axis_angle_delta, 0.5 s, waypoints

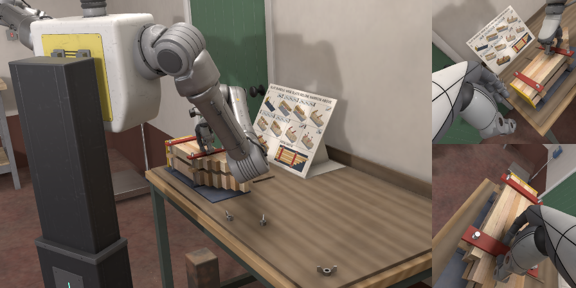R 483 -6 132, -8 -13 -99, 54 83 -15, 10, tips 17 33 122, 19 68 123, 7 49 68, -11 47 60. L 521 339 314, -7 -7 -99, -66 75 0, 40, tips 14 -23 135, 24 -79 136, 6 -79 135, -11 -79 132. Base. Camera -906 -996 716, 79 54 -31, 54 -84 -8

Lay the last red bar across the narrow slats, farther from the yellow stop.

right position: 0.0 0.0 3.9; gripper: 1.6; thumb: -0.1 -0.7 0.0; index: -0.1 0.6 0.0; middle: 0.0 -0.1 0.4; ring: 0.0 -0.2 0.3
left position: 0.0 0.0 0.0; gripper: 4.0; thumb: 0.0 0.0 0.0; index: 0.0 0.0 0.0; middle: 0.0 0.1 0.0
base: 0.0 0.0 0.0
